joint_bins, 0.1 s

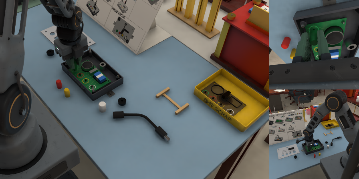R joints -35 29 123 0 27 -56, 366 216 54, 0 1 -100, 100 1 0, 16. Torso joints 505. Base. Camera 10 -482 787, 45 48 -75, 76 -65 4

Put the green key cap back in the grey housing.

129 130 128 128 126 127 1 128 128 128 128
